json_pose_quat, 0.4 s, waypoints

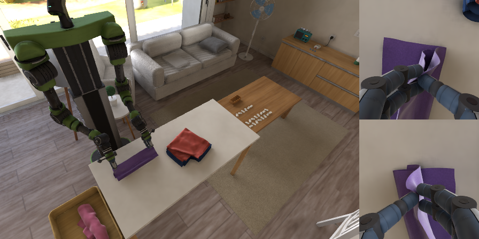R 454 -107 861, 23 -1 -97, -97 6 -23, 0, tips 0 -10 145, 12 5 147, -12 5 147. L 451 189 859, 23 3 -97, 97 10 23, 0, tips 0 7 143, 12 -4 146, -12 1 145. Base. Camera 1217 -205 2140, -49 45 -75, 62 78 5
{"right": {"position": [0.454, -0.107, 0.861], "rotation": [0.081, -0.680, 0.723, -0.084], "gripper": 0.000, "thumb": [0.000, -0.010, 0.145], "index": [0.012, 0.005, 0.147], "middle": [-0.012, 0.005, 0.147]}, "left": {"position": [0.451, 0.189, 0.859], "rotation": [0.077, 0.666, 0.737, 0.089], "gripper": 0.000, "thumb": [0.000, 0.007, 0.143], "index": [0.012, -0.004, 0.146], "middle": [-0.012, 0.001, 0.145]}, "base": [0.000, 0.000, 0.000]}

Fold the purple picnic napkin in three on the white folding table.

{"right": {"position": [0.452, -0.107, 0.860], "rotation": [0.083, -0.680, 0.723, -0.086], "thumb": [0.000, 0.005, 0.138], "index": [0.012, -0.008, 0.141], "middle": [-0.012, -0.007, 0.141]}, "left": {"position": [0.449, 0.189, 0.857], "rotation": [0.080, 0.665, 0.737, 0.092], "thumb": [0.000, -0.003, 0.138], "index": [0.012, 0.006, 0.141], "middle": [-0.012, 0.008, 0.141]}}
